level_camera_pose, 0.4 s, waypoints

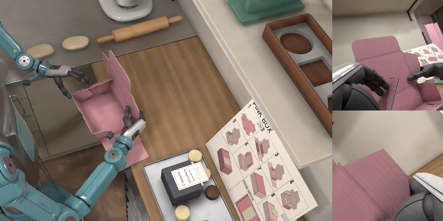R -61 1343 904, -29 6 95, 95 -4 29, 0, tips 17 38 124, 22 50 126, 3 50 126. L -272 1347 984, 62 67 -41, -77 62 -14, 81, tips 15 1 124, 21 -97 125, 4 -95 125. Base. Camera 2353, 5 83 56, 100 -6 0
R485836476471506595595496529000t500500500i500500500m500500500 L432837496562567459423562486081t500500500i500500500m500500500 B500500500

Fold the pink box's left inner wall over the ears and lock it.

R485836476471506596596496529000t501527488i497482492m502492496 L435838496567564462427566482080i501503501 B501500500
